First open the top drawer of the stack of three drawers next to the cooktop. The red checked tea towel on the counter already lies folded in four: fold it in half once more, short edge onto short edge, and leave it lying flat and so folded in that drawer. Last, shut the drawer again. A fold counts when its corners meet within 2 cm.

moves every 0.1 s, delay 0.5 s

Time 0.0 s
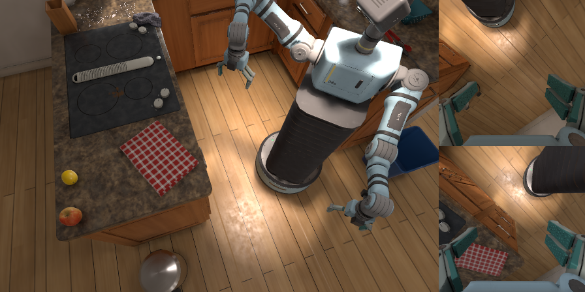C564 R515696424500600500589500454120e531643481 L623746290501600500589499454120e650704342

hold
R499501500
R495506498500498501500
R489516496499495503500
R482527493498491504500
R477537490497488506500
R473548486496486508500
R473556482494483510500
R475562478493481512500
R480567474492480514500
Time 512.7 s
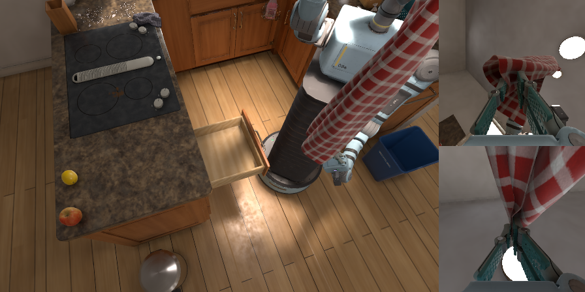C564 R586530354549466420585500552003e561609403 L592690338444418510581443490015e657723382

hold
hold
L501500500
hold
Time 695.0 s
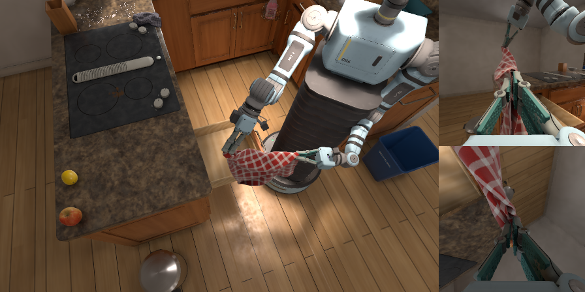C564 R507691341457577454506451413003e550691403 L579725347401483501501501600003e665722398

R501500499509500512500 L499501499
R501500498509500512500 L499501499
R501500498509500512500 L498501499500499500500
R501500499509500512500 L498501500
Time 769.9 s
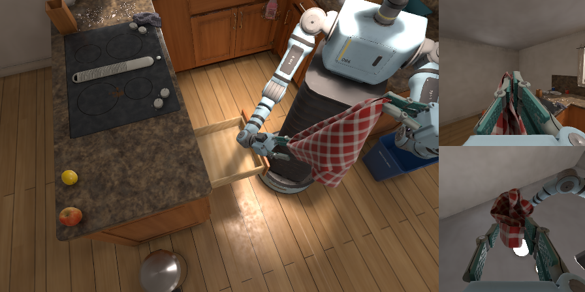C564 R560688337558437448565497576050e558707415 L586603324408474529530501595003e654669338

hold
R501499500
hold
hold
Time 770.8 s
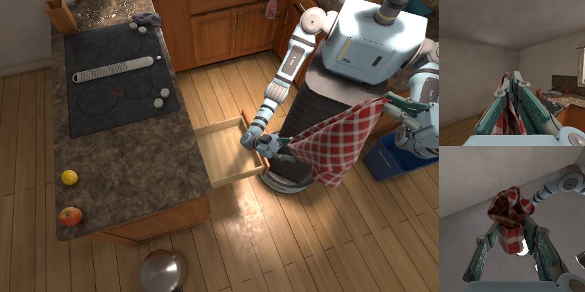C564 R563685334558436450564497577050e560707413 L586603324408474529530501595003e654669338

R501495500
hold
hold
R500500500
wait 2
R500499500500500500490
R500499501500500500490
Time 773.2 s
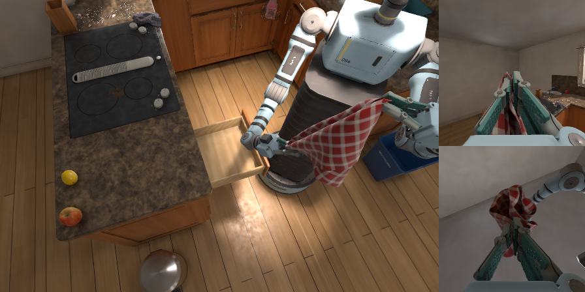C564 R563684334558436450564497577003e560707414 L586603324408474529530501595003e654669338

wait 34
R493500504502500503500 L501505500500500499500
R486501508505500507500 L501511500500500498500
R483501511507501508500 L501513499499500498500
R483502511507501508500 L501514499499500498500
R483502511506501508500 L502514498499500498500
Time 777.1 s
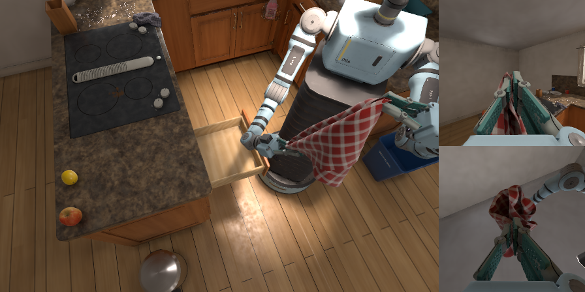C564 R563684334558436450564497577003e560707414 L586603324408474529530501595003e654669338

R483502511506501509500 L503513497499500498500
R484502511506501509500 L502514496499500497500
R484501511507501508500 L501514497
R483500511507501508500 L501514498500500498500
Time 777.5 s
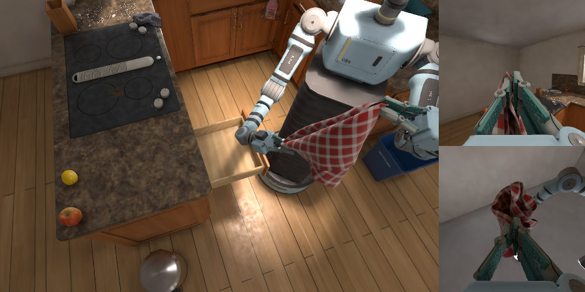C564 R559684336562444445565497576003e556708418 L587607323407476529530501595003e655671338

R482501512506501509500 L502514499499500497500
R482500512506501509500 L501513499
R483498512507501509500 L501513498499501498500
R483497512508502508500 L501514497500501498500
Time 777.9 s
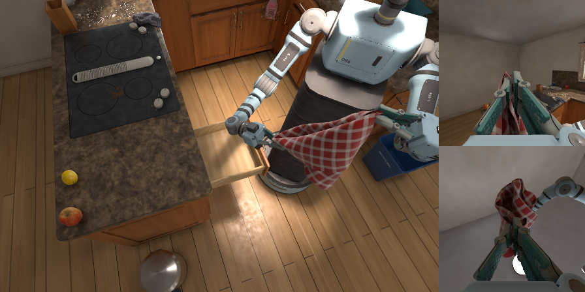C564 R551685341568458439566499575003e548706424 L588613322407479529530501596003e657674339

R484496512507502508500 L501514497500500498500
R484496512507502508500 L501513498499500497500
R484495511508502508500 L502513498499500497500
R485494511508501508500 L502514498499499498500
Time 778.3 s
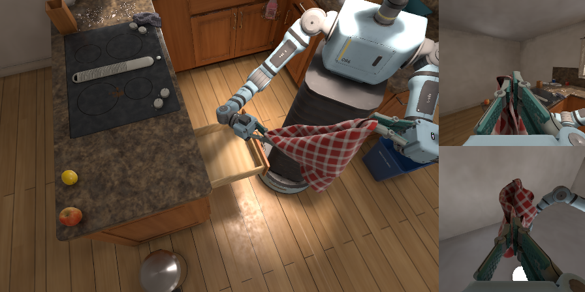C564 R543686346571474435567500574003e541703430 L588619321406483529529501596003e658677339

R484493511508501508500 L502515498499499498500
R485492510509502508500 L502516498499500498500
R486491510509502509500 L501517498500500497500
R488492509508502508500 L501516498
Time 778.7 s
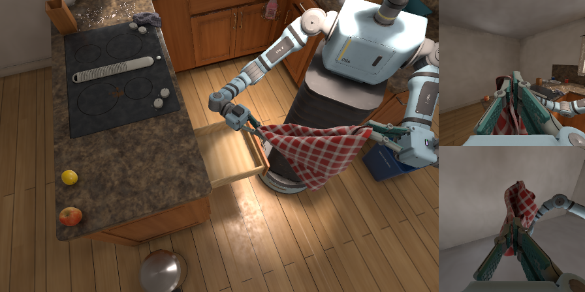C564 R536684351571491431570500572003e534699436 L588625320406486530530501595003e659679340

R489492508506502506500 L502516498499499498500
R491491507504501505500 L502516499499499498500
R493489507503500504500 L501516499499500497500
R494489507504501503500 L501515498499500497500
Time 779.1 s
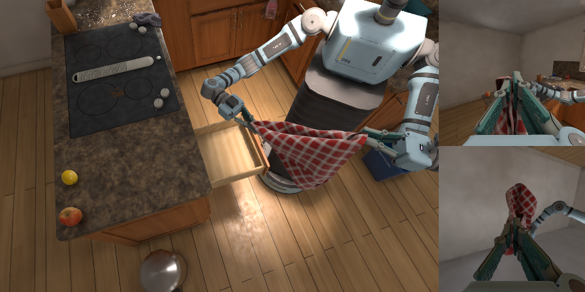C564 R529681356570509429572499570003e528693440 L589632319405489529529501596003e661682341

R493489506503501503500 L501515498
R494489506503501503500 L502516498499499498500
R495488505503501502500 L502516498
R496488505503501503500 L503516498500500497500
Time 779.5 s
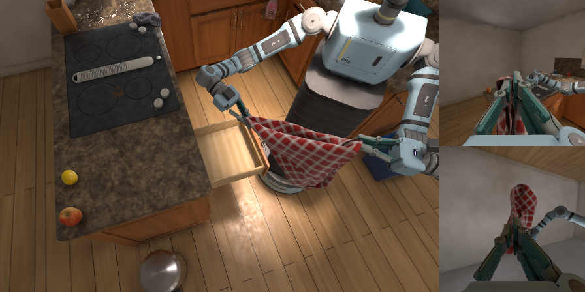C564 R524678359566522428573500568003e524687442 L589639318404492528528501596003e663686342

R496487505503501503500 L503516499500500497500
R497488505503500503500 L502515499499499497500
R497489506503500502500 L501515499
R498493504502500501500 L501509499
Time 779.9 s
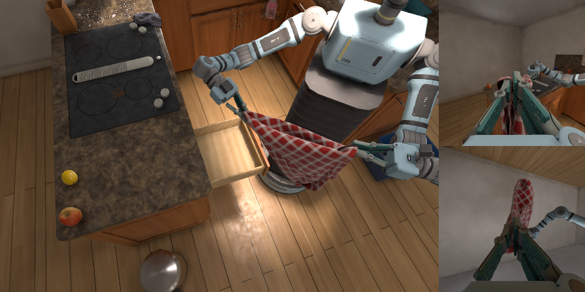C564 R521673362564529429574500567003e522683442 L590646317404495528528501596003e664688343

L501503500
L500500500500500499500
R500500500
hold
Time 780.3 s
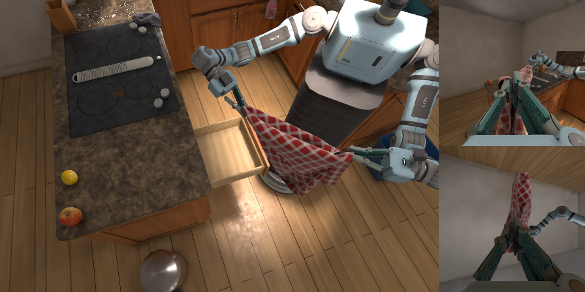C564 R519668364562535430575500566003e520679442 L591653316404499527527500596003e666691345

hold
hold
hold
hold
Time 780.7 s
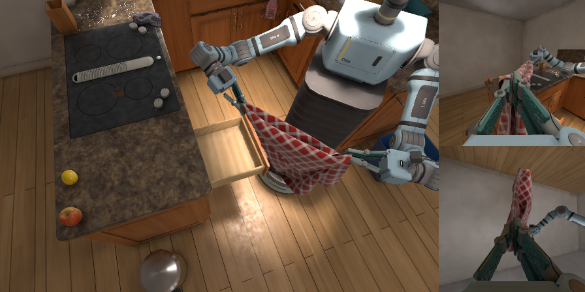C564 R519666365561537430575500566003e519678441 L591655316404500527527500596003e666692345

hold
hold
hold
hold
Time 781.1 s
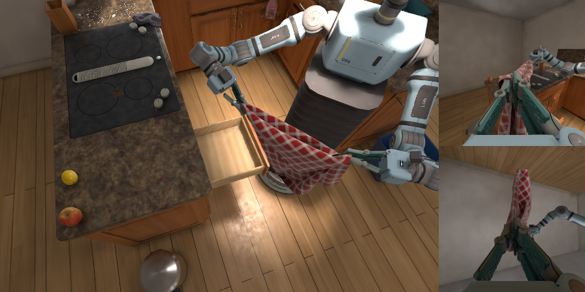C564 R519666365561537430575500566003e519678441 L591655316404500527527500596003e666692345

hold
hold
hold
hold
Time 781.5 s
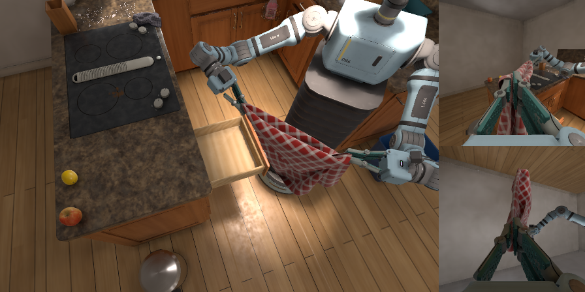C564 R519666365561537430575500566003e519678441 L591655316404500527527500596003e666692345

R502502499499500500500 L500492501500500501500
R503505498498500499500 L499485502500501502500
R504506497498500498500 L499482502501501503500
R504506497498500498500 L499482502501501503500
R504507497498500498500 L499482502501500503500
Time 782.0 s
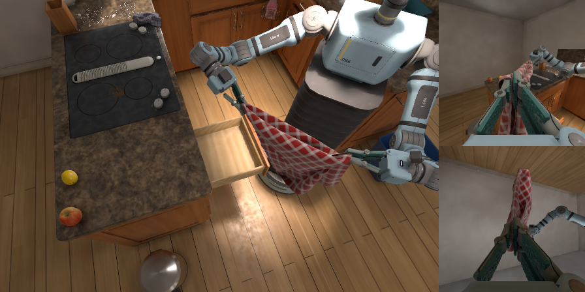C564 R519666365561537430575500566003e519678441 L591655316404500527527500596003e666692345

R504507498498500498500 L499482502501500503500
R504506498498500498500 L499482503500501503500
R504505498498500498500 L498482503500501502500
R504506497498500498500 L498482502501501502500
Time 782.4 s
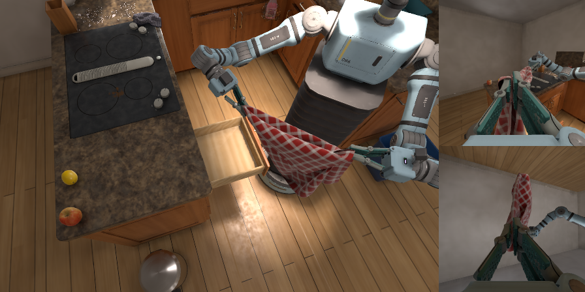C564 R520668364562534430575500566003e520679442 L590649317404498528528500596003e665690344

R503506497498500499500 L499482502501501503500
R503505497498500499500 L500483501501500503500
R504505497498501498500 L500484501501500503500
L500490501
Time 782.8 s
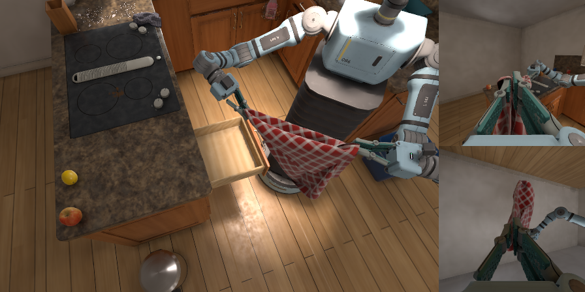C564 R522671363563530429575500566003e521682443 L590642318404494529529501596003e663687342

hold
hold
L501500500
hold
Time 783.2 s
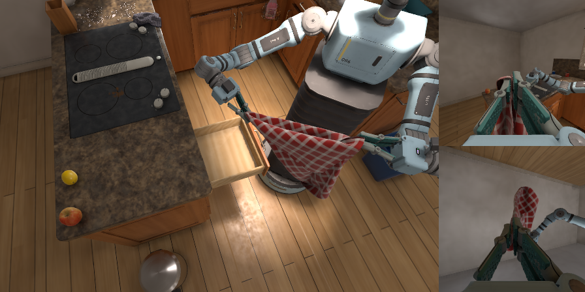C564 R523674361564527428575500566003e522684444 L589634318405491529529500596003e662683341

R500500500500500500505
hold
hold
hold
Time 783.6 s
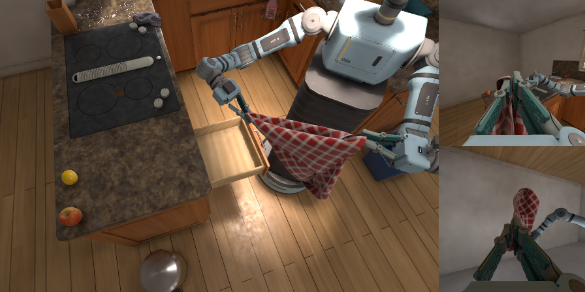C564 R524674361563526427576500565003e523685444 L589633318405490530530500595003e661682341

hold
hold
hold
hold
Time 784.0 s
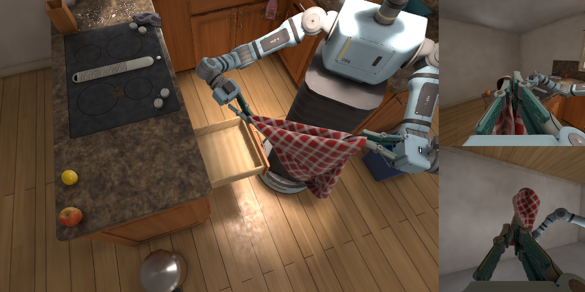C564 R523674361563526427576500565007e523685444 L589633318405490530530500595003e661682341

hold
hold
hold
hold
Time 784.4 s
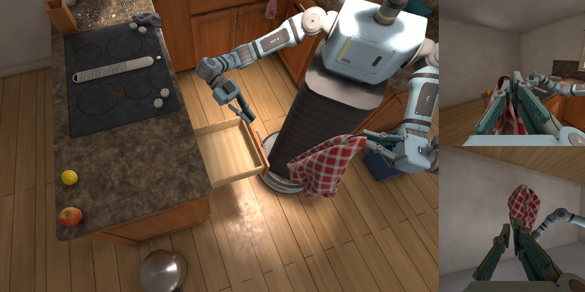C564 R523674361563526427576500565007e523685444 L589633318405490530530500595003e661682341

hold
hold
hold
hold
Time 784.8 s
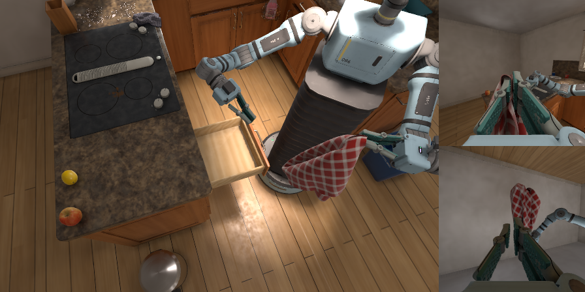C564 R523674361563526427576500565007e523685444 L589633318405490530530500596003e661682341

hold
hold
hold
hold
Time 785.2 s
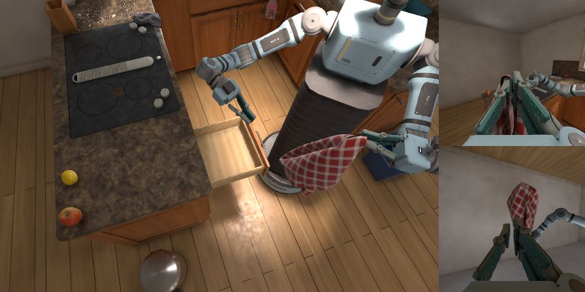C564 R523674361563526427576500565007e523685444 L589633318405490530530500595003e661682341

hold
hold
hold
hold
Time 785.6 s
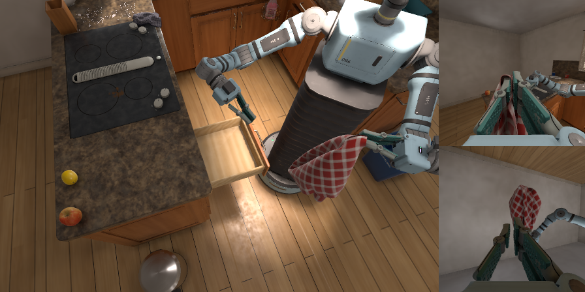C564 R523674361563526427576500565007e523685444 L589633318405490530530500595003e661682341

hold
hold
hold
hold
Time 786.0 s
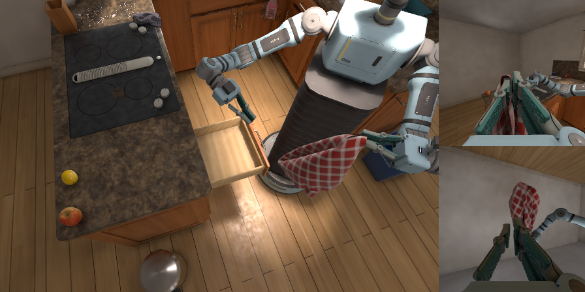C564 R523674361563526427576500565007e523685444 L589633318405490530530500595003e661682341

hold
hold
hold
hold
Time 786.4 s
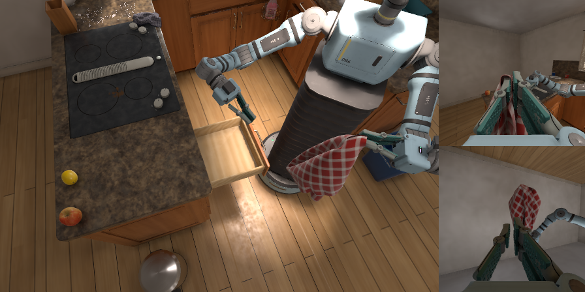C564 R523674361563526427576500565007e523685444 L589633318405490530530500595003e661682341

hold
hold
hold
hold
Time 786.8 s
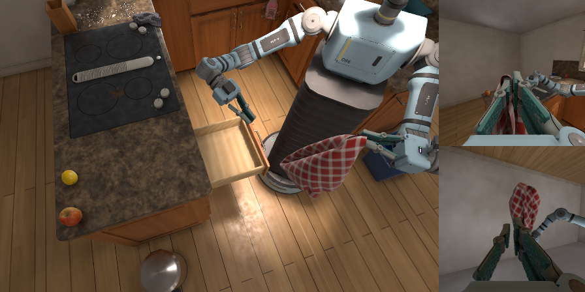C564 R523674361563526427576500565007e523685444 L589633318405490530530500595003e661682341

hold
hold
hold
hold
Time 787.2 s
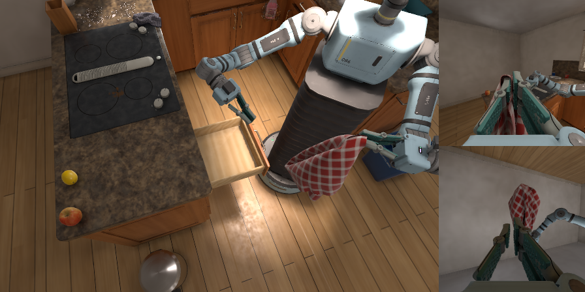C564 R523674361563526427576500565007e523685444 L589633318405490530530500595003e661682341

hold
hold
hold
hold
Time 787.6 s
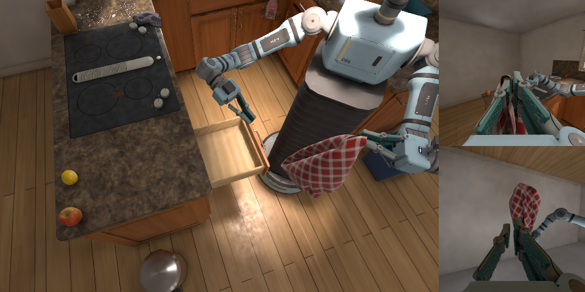C564 R523674361563526427576500565007e523685444 L589633318405490530530500595003e661682341

hold
R505509498496500498540 L500494501500500501500
R509518496493500495540 L499489502
R511521496491501493540 L499486503500500502500
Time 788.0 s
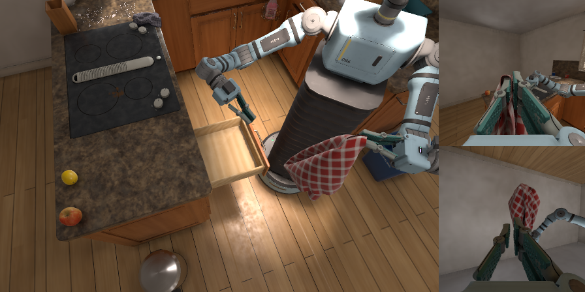C564 R523674361563526427576500565007e523685444 L589633318405490530530500595003e661682341

R511522496491501493538 L499487504501500503500
R511522496491501494500 L499487504
R512522495491501494500 L499487503501500502500
R512522495491500494500 L500487502500500502500
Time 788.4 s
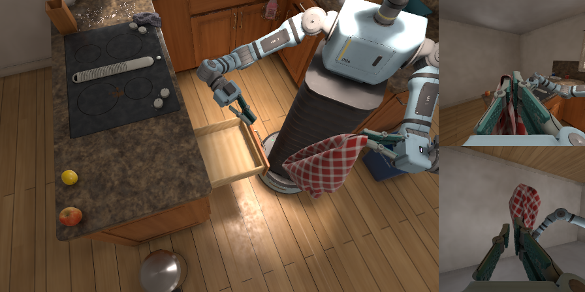C564 R525677360564522426576500565014e523686445 L589631318405489530530500595003e661682340

R512521495491500494500 L500488502500500503500
R512522495491501493500 L500487502501500503500
R512521495492501493500 L499487503
R514519494491501493500 L499488503501500502500
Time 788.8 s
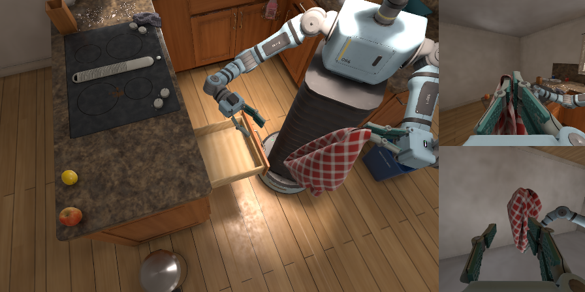C564 R529686358564505423577502564060e529695448 L588626320405486529530500595003e660679340

R516517493491501493500 L499488503
R516516493491501493500 L499487503500500502500
R515513493491501493500 L500487503500500503500
R516510492491502494500 L500488502501500503500
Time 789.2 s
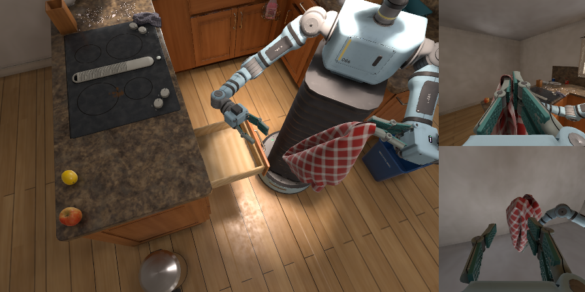C564 R534696356563488423577503563060e536703447 L588620321406483529530501595003e658677339

R517508492491502494500 L499488502501500502500
R519507493491502493500 L499487503501500502500
R519505494492502493500 L499487503501500502500
R520504494492502493500 L499488503500500502500
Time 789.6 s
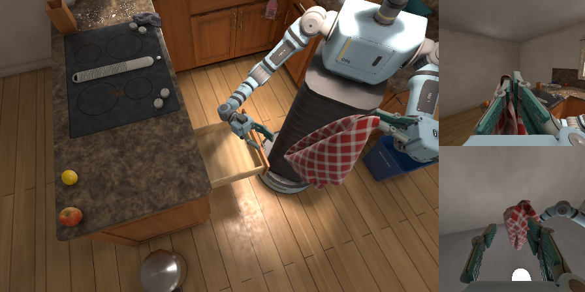C564 R541703353560470426578503562060e544709442 L587615322406481529530501595003e657675339

R520503494491502494500 L499488502500500502500
R519503494492502494500 L499487502501500502500
R517503494493501495500 L499488502501500502500
R510502497496500497500 L500493501
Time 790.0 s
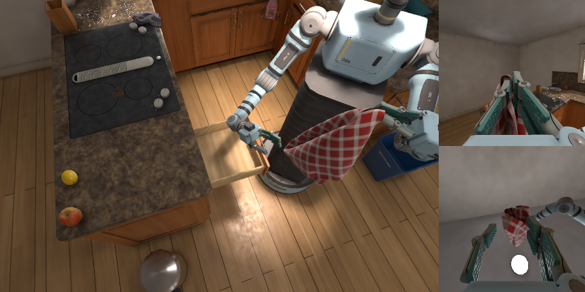C564 R548706350554454429581503559060e552713436 L587610323407478529530500595003e656672339

R504500499 L500497501500500501500
hold
hold
hold
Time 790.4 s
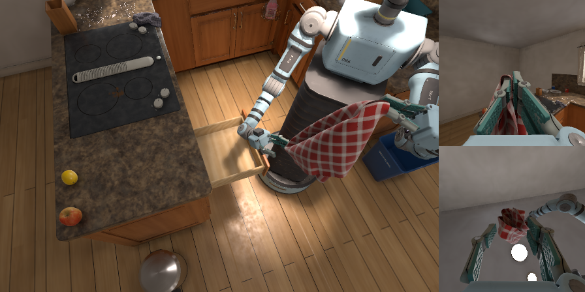C564 R557708347546441434583502556060e561716430 L586605324408475529530500595003e654669338

hold
hold
hold
hold
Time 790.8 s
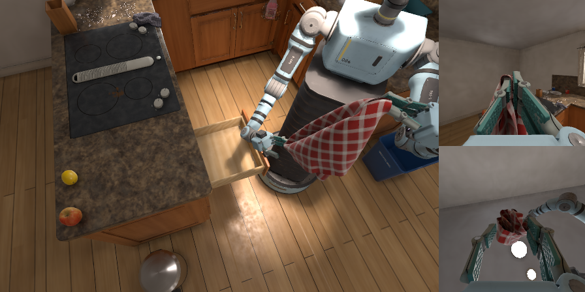C564 R558708346545438436583502556060e563715428 L586604324408474529530501595003e654669338

hold
hold
hold
R504498493500504500540
R508497486501507500500
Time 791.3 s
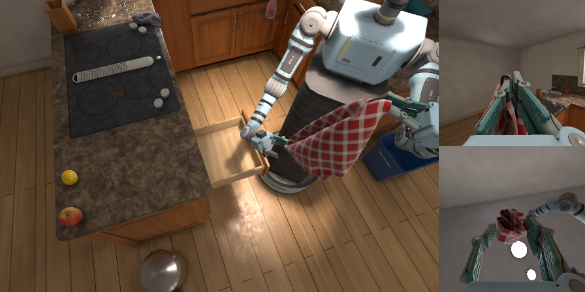C564 R558708346545438436583502556060e562715428 L586604324408474529530501595003e654669338

R510496484501508500500
R511496484502508500500
R511496484502509500500
R510496485502509500500
R510497485502509500500
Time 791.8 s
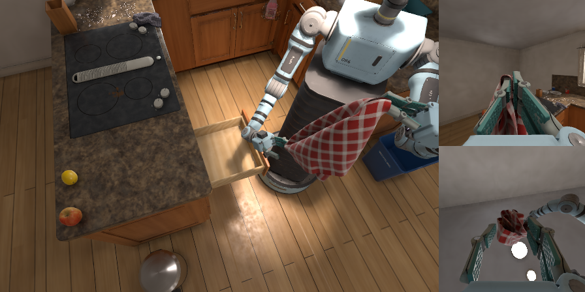C564 R559707344543438434585502553065e563716428 L586604324408474529530501595003e654669338

R510497484502509500500
R511497484501508500500
R511496484501508499500
R510496484502508499500
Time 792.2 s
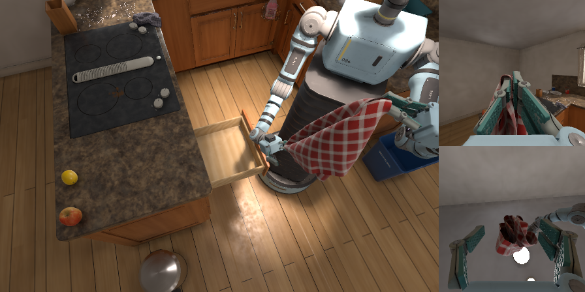C564 R564706337535440428590502543100e570718428 L586604324408474529530501595003e654669338

R508497486502508500500
R505498492
hold
hold
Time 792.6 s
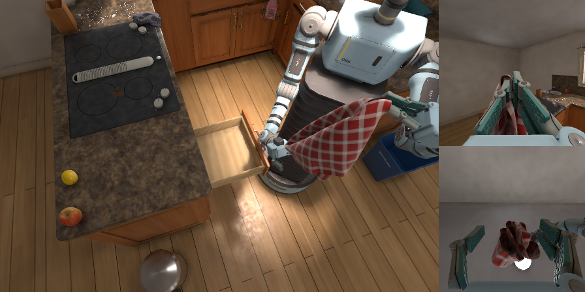C564 R568704331526441423595501531100e577719427 L586604324408474529530501595003e654669338

hold
hold
hold
hold
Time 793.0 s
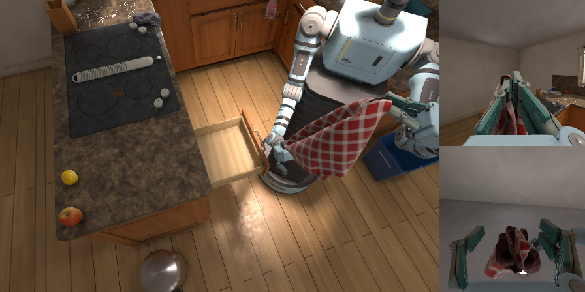C564 R571703326519442421597500523100e583719425 L586604324408474529530501595003e654669338

hold
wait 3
R494499503499501500460 L497500502
R488499507498502501460 L494499504
R485498509498503502460 L492499505
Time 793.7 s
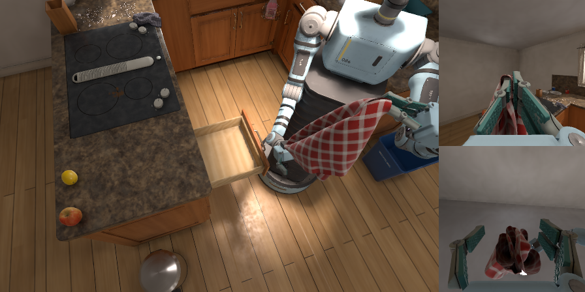C564 R571703326519442421597500523100e583719425 L586604324408474529530501595003e654669338

R485497509497503502460 L491500505
R485497509497503501460 L491500505
R485497509497503501500 L492499505
R486497508497503502500 L493499504
R487496507497503502500 L493499505
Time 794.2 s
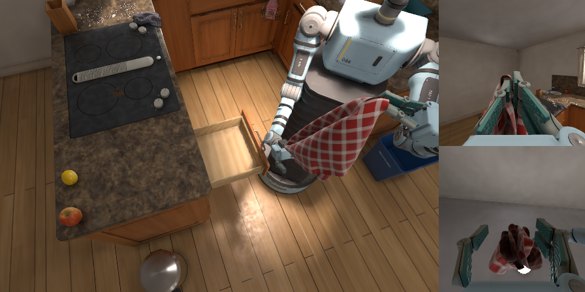C564 R568703328518441421598502521080e581719426 L585604325408474529530501595003e653669339

R487494507496504502500 L492499505
R487492506495504502500 L492500504
R490490504494505502500 L492500504
R493488502493506501500 L492500504
